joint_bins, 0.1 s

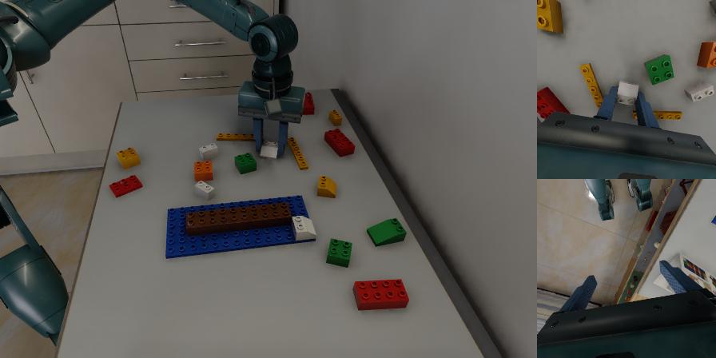R joints 114 17 -68 93 -62 115 -92, 351 -34 285, 0 0 -100, 0 100 0, 110. L joints 46 113 -61 100 104 -76 115, 265 594 28, 0 0 -100, -82 -58 0, 31. Torso joints 253. Base. Camera 691 183 463, -54 52 -66, 68 73 2

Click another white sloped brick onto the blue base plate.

128 128 128 128 128 128 128 255 128 128 129 128 128 127 128 50 128 128 128 128
